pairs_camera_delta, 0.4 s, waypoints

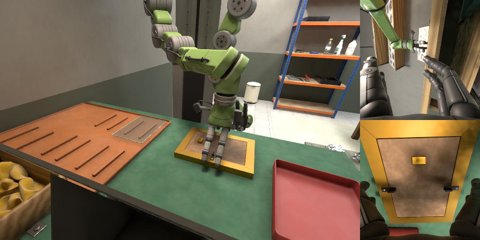R 122 85 558, -3 89 45, 38 -41 83, 126, tips 18 -100 127, 18 102 129, -18 102 129, -18 -102 129. L 255 12 773, -47 4 -88, -20 97 15, 91, tips 18 14 152, 18 -92 138, -18 -88 141, -18 16 152. Base. Camera 340, 2 -90 -45

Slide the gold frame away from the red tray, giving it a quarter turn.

R: position x=+0 y=+11 z=+6 rotation rx=-0.4 ry=+0.8 rz=+0.1 thumb thumb_x=+0 thumb_y=+0 thumb_z=+0 index index_x=+0 index_y=+0 index_z=+0 middle middle_x=+0 middle_y=+0 middle_z=+0 ring ring_x=+0 ring_y=+0 ring_z=+0 | L: position x=+1 y=+1 z=+0 grip=+1 thumb thumb_x=+0 thumb_y=+0 thumb_z=+0 index index_x=+0 index_y=-2 index_z=-1 middle middle_x=+0 middle_y=+0 middle_z=+1 ring ring_x=+0 ring_y=+1 ring_z=+0 | base forward=+0 left=+1 turn_left=+0.0
